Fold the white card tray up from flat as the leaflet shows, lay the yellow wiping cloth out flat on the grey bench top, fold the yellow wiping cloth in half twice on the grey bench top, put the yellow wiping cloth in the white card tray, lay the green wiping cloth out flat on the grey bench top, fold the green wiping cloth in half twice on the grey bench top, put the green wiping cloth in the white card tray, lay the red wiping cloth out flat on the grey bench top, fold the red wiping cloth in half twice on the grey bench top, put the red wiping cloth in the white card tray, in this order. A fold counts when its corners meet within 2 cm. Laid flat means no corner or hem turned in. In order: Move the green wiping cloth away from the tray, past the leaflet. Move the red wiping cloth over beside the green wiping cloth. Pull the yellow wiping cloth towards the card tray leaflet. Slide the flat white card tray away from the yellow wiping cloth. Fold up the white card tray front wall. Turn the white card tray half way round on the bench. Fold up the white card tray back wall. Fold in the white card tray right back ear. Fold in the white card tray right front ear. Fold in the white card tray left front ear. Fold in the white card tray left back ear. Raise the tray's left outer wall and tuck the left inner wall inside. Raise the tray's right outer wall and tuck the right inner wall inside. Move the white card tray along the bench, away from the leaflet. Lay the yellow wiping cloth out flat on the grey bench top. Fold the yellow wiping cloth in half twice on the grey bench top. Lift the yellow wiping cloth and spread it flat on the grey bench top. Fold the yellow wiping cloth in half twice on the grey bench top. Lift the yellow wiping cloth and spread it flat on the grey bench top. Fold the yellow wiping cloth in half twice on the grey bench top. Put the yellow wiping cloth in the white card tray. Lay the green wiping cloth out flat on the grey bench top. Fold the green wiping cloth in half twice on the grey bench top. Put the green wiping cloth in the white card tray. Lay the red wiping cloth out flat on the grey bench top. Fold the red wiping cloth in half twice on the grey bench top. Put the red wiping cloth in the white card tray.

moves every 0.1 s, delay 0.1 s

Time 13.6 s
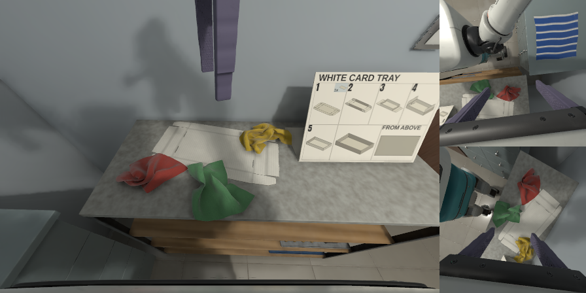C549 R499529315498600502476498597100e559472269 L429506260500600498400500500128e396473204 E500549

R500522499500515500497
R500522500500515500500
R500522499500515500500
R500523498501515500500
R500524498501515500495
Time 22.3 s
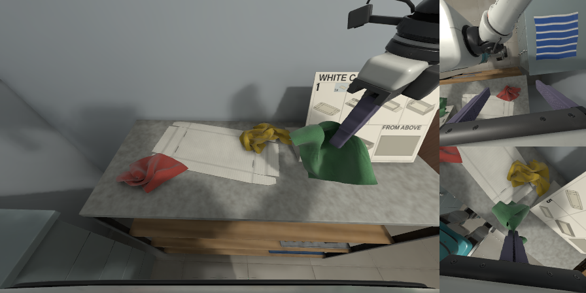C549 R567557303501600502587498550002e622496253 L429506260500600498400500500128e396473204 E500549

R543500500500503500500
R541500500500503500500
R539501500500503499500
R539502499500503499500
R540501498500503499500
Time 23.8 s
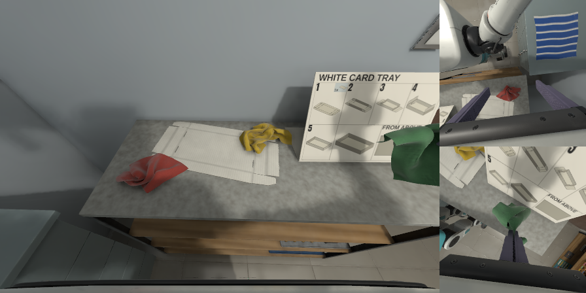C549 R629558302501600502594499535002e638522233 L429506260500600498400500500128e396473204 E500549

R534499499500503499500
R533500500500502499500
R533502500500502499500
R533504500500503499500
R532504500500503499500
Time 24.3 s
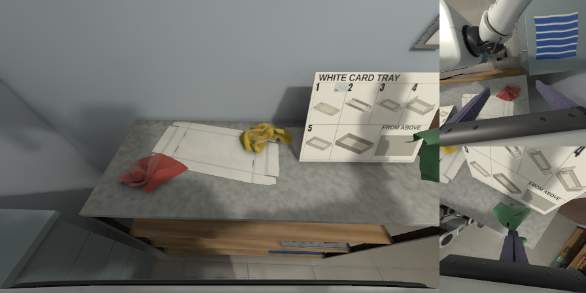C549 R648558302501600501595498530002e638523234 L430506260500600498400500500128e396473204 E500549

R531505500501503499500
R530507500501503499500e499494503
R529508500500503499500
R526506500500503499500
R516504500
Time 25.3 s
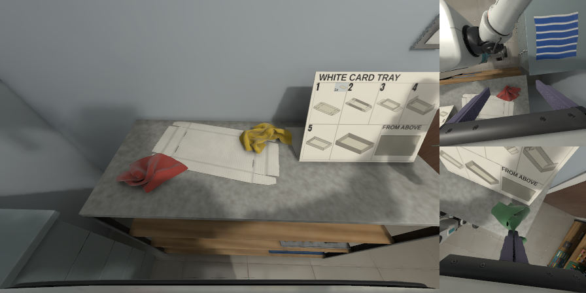C549 R669562302502600501597498524002e637519237 L430506260500600498400500500128e397473204 E500549

hold
hold
hold
hold
hold
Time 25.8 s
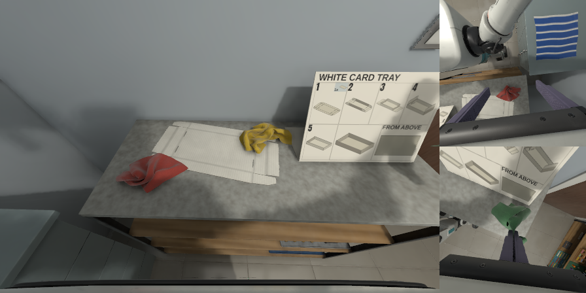C549 R669562302502600502597497524002e637520237 L429506260500600498400500500128e396473204 E500549

hold
hold
hold
hold
hold
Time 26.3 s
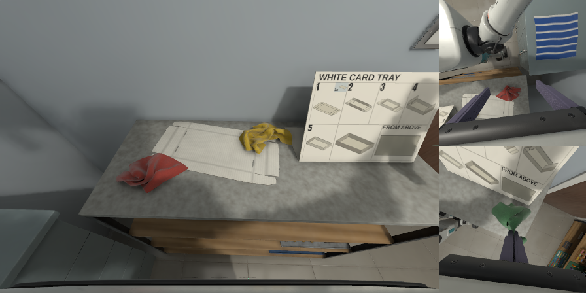C549 R669562302502600502597497524002e637520237 L430506260500600498400500500128e396473204 E500549

hold
hold
hold
hold
hold
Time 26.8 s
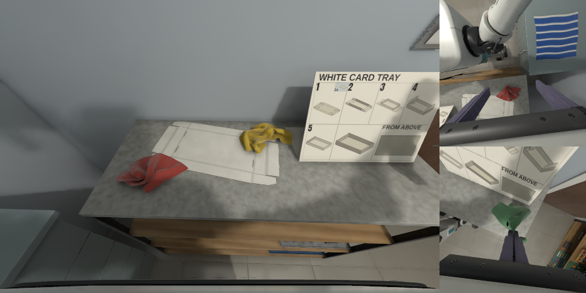C549 R669562302502600502597498524002e637520237 L429506260500600498400500500128e396473204 E500549

hold
hold
hold
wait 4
R498512496
R495524492
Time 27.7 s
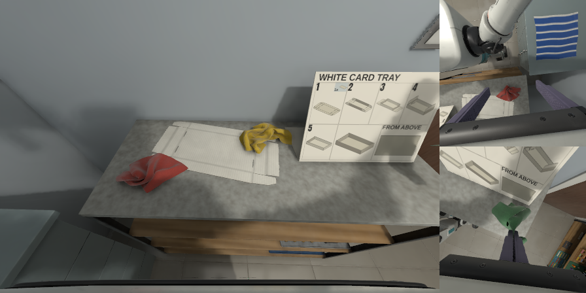C549 R669562302502600502597497524002e637520237 L429506260500600498400500500128e396473204 E500549

R495529490
R496527491
R497525494
R498524497
R498524498
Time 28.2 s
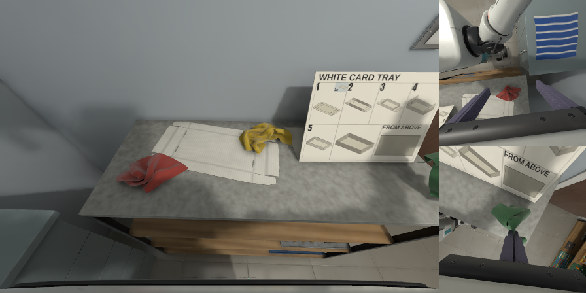C549 R667575298502600502597497524002e640529229 L429506260500600498400500500128e396473204 E500549

R499524498
R499524499
R500523499
R500522500
R500522501
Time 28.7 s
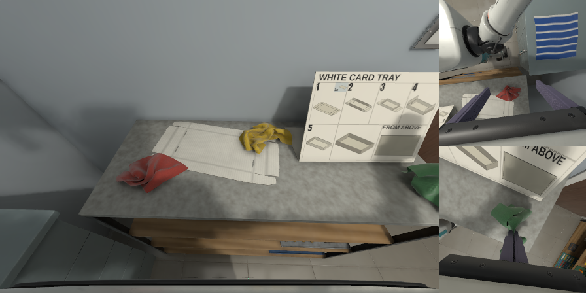C549 R666588297502600501597497524002e640534227 L429506260500600498400500500128e396473204 E500549

R500521501
R500521500
R500520499
R501519500
R501512500
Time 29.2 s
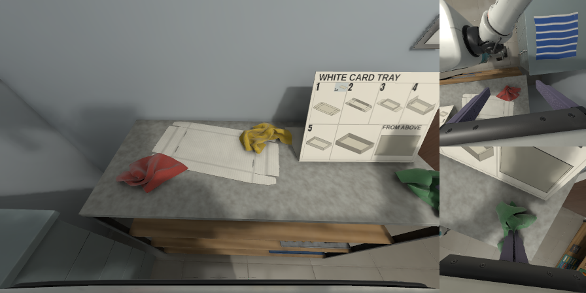C549 R666601297502600501597498524002e640535226 L429506260500600498400500500128e396473204 E500549

hold
hold
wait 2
R500500500500500500540
R500500500500500500540
R500500500500500500540
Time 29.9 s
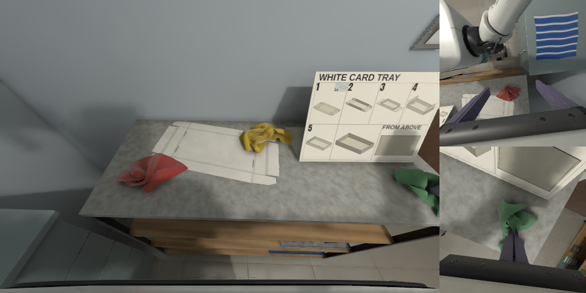C549 R666604297502600501597497524002e640535226 L429506260500600498400500500128e396473204 E500549

R500500500500500500540
R500500500500500500538
hold
hold
hold
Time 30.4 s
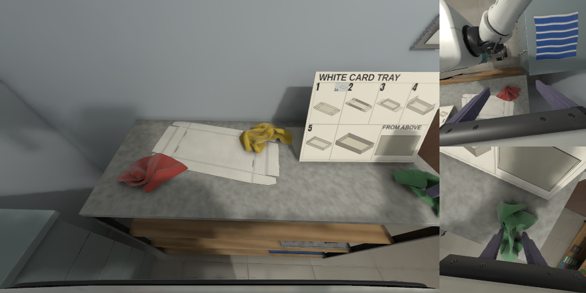C549 R666604297502600501597497524050e640535226 L429506260500600498400500500128e396473204 E500549

R500499500
R499497500
R499493500
R499488500
R499485500
R500483500
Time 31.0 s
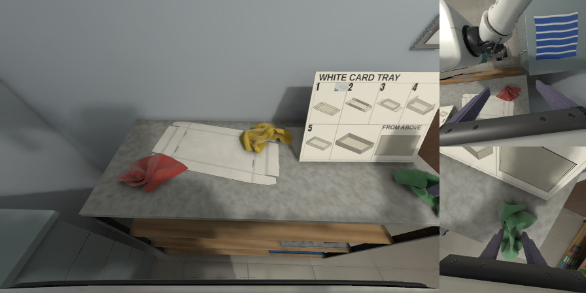C549 R666601297502600502597498524050e640535226 L429506260500600498400500500128e396473204 E500549

R499480500
R496477501500498500500
R491474502500496500500
R486470503500496500500
R482465504499496500500
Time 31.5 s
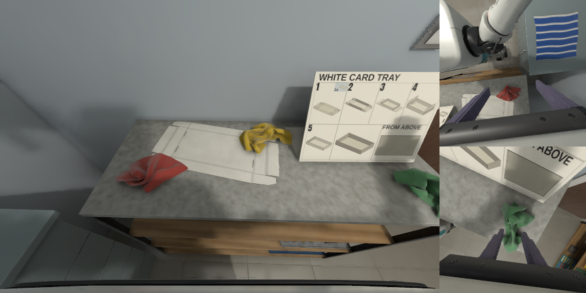C549 R664589297502600502596497526050e640534226 L429506260500600498400500500128e396473204 E500549

R477460505499496500500
R479465505500497501500
R489482503
hold
R500501500499500500500
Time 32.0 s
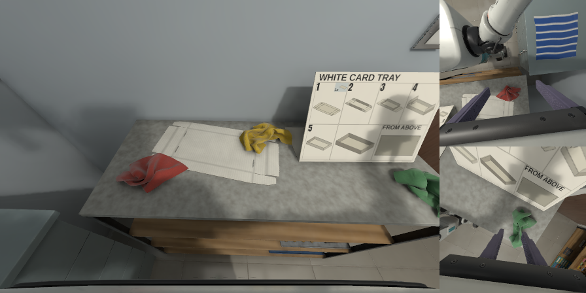C549 R655572300502600502595497532050e640530229 L430506260500600498400500500128e397473204 E500549

hold
R491500501500498500500
R474500503500495500500
R460500504500493500500
R455499504500493500500
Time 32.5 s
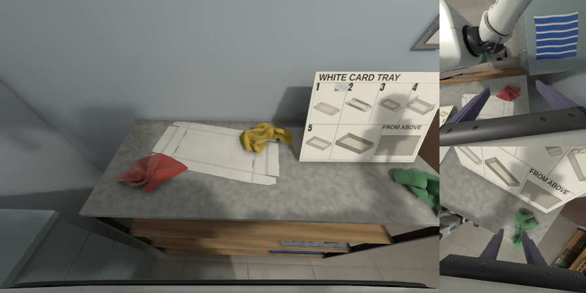C549 R649572300502600502594498535050e640530229 L429506260500600498400500500128e396473204 E500549

R454499504500493501500
R455499505500492501500
R456500505500492501500
R456500506500492501500
R456500505500493501500
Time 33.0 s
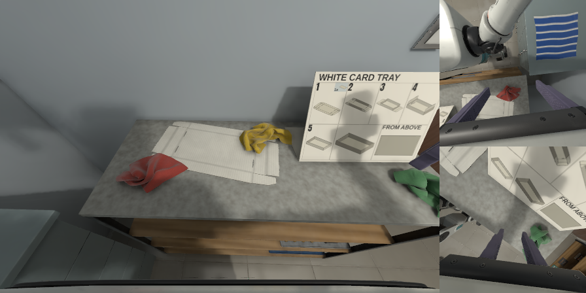C549 R625572303502600502588497548050e639528232 L429506260500600498400500500128e396473204 E500549

R456500505500493501500
R456500504500492501500
R457500505500492501500
R458501505500492501500
R456501506500493501500e490482522
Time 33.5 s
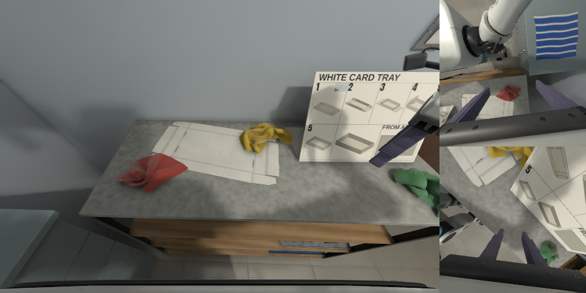C549 R601572305502600502580497560050e637522241 L429506260500600498400500500128e397473204 E500549

R454500506500493501500
R454500506500492501500
R455501505500492501500
R456500505501492500500
R456499505501492501500e479484527
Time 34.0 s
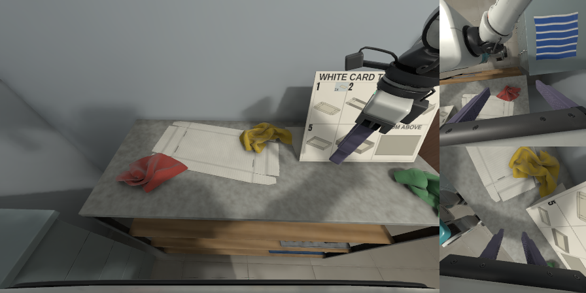C549 R577572308501600502570498571050e629512255 L429506260500600498400500500128e397473204 E500549

R455500505500492501500
R453501506500492501500
R451503506500491501500
R450504506500491501500e465489530
R449506507500491501500
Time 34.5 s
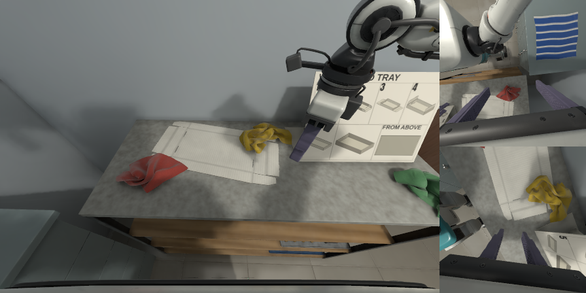C549 R551573311501600502558498581050e615505272 L430506260500600498400500500128e397473204 E500549

R450507507500491500500
R450507507501491500500
R460505506501493501500
R480503503
hold
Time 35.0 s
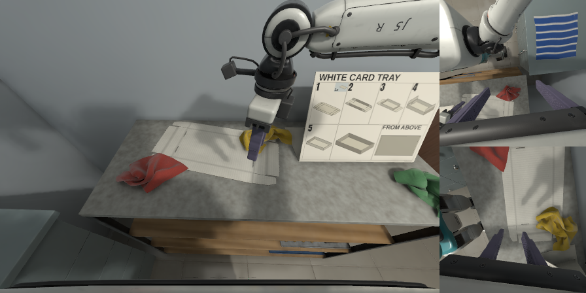C549 R525576314501600502545498589050e594503286 L430506260500600498400500500128e397473204 E500549

hold
hold
R499499501500499500500
R497500501
R481503503500496500500
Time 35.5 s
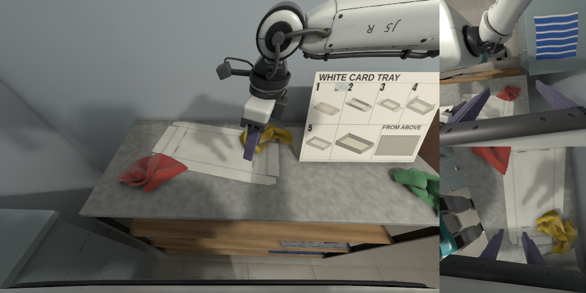C549 R524576315500600502544498590050e593503286 L430506260500600498400500500128e397473204 E500549

R461506505500493500500e464500514
R451508507500492500500
R452509507500491500500
R456510506501491501500
R459511505501491501500
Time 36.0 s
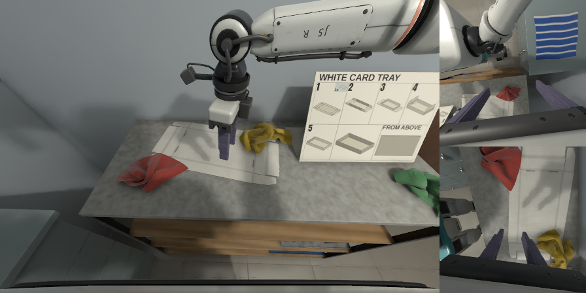C549 R505579317500600502532498595050e575505293 L429506260500600498400500500128e397473204 E500549

R460510504501491501500
R462510504500491500500
R466511504500491500500
R470511504501492501500
R473512504501494501500
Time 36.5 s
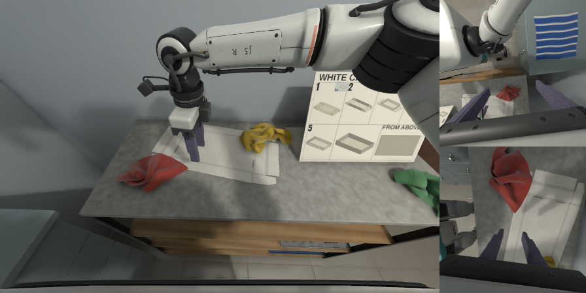C549 R484585319500600502516498599050e554511296 L429506260500600498400500500128e397473204 E500549

R475513503501496501503
R476515502500497501500
R477516502500497500500
R479518501501497500500
R483517501501497501503
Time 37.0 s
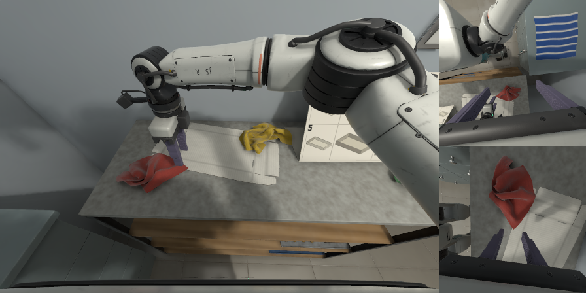C549 R471592321499600502508499600050e539518294 L429506260500600498400500500128e397473204 E500549

R490510501501498501496e492512499
Re499514502
R500500500500500500500e503516503
R501500501500500500504e504518503
R498504501e500519501
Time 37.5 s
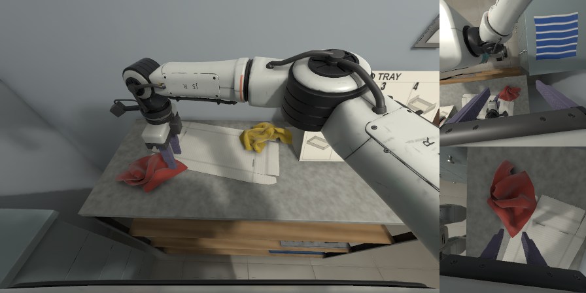C549 R465597321499600502505498600049e535525294 L429505260500600498400500500128e397473204 E500549

R496511501500498500500
R496515500
R498515500
R499514500
R500514500
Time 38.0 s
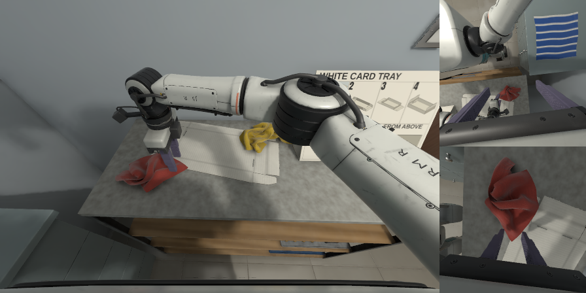C549 R464602321499600502503498600048e534532294 L429505260500600498400500500128e397473204 E500549

R500514500
R499513500
R500509500
R500504500
hold
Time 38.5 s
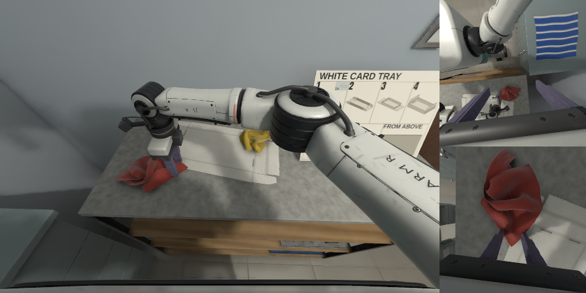C549 R464609321499600502503498600048e534536294 L429505260500600498400500500128e397473204 E500549

hold
hold
hold
hold
hold
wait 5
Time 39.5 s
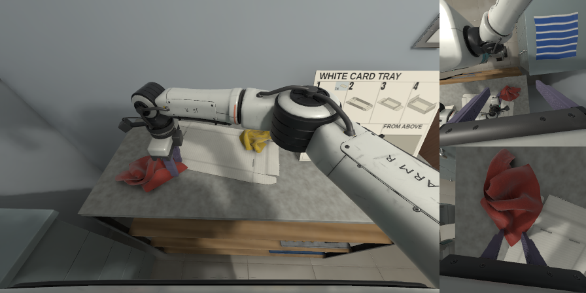C549 R464609321499600503503497600048e534536294 L429505260500600498400500500128e397473204 E500549

hold
hold
hold
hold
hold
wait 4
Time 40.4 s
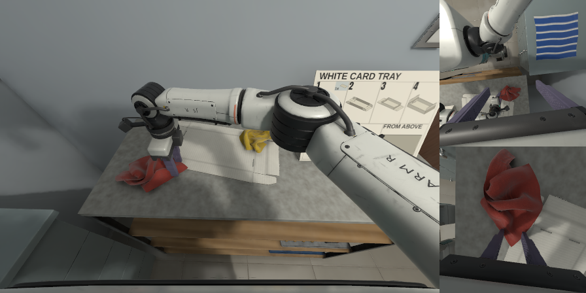C549 R464609321499600503503497600048e534536294 L429505260500600498400500500128e397473204 E500549

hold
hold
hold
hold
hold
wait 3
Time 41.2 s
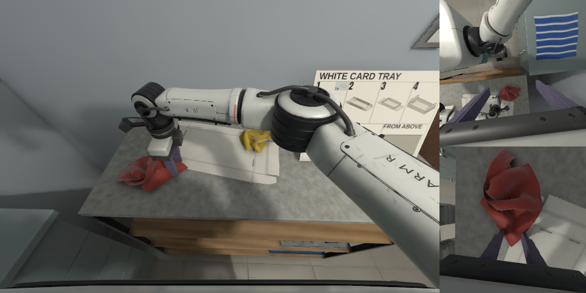C549 R464609321499600503503497600048e534536294 L429505260500600498400500500128e397473204 E500549

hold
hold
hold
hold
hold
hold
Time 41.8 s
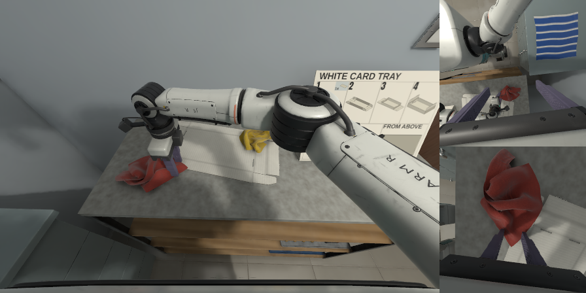C549 R464609321499600503503497600048e534536294 L429505260500600498400500500128e397473204 E500549

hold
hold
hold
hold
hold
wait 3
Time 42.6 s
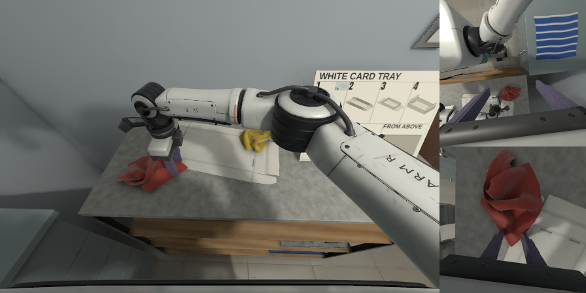C549 R464609321499600503503497600048e534536294 L429505260500600498400500500128e397473204 E500549

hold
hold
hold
R500502501500500500492
hold
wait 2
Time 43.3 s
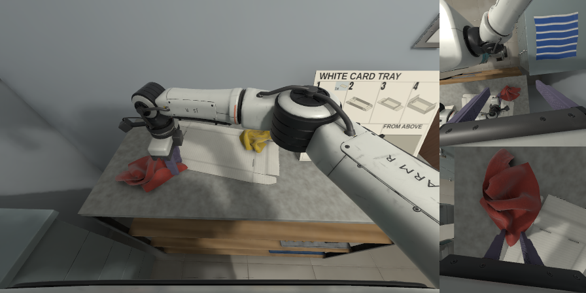C549 R464609322499600503503497600040e534536294 L429505260500600498400500500128e397473204 E500549

R500502499499500500493
R500501499
hold
R500501500500500500493
hold
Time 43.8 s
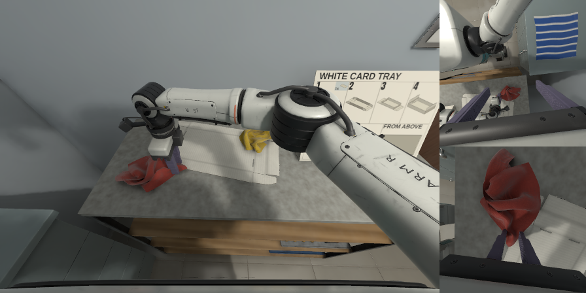C549 R464609322499600503503497600027e534536294 L429505260500600498400500500128e397473204 E500549

hold
hold
hold
R500502499499500500494
hold
hold
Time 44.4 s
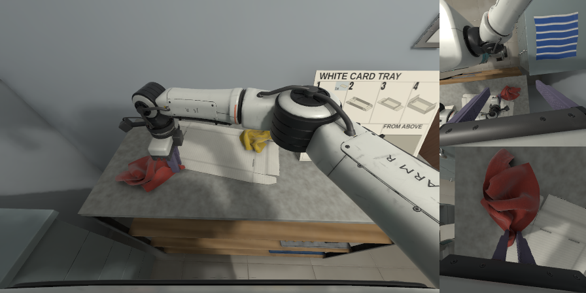C549 R464609322498600503503498600020e534536294 L429505260500600498400500500128e397473204 E500549

hold
R499502500500500500492
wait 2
R500502499
R500502499499499500495
R500501499
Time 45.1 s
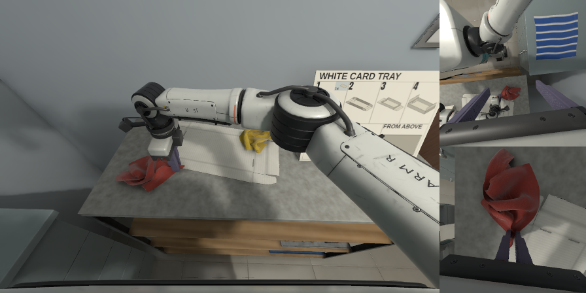C549 R464609322499600503503497600013e534536294 L429505260500600498400500500128e397473204 E500549

R500501499500500500503
R500501500
R500501500500500500497
R500500500500500500497
hold
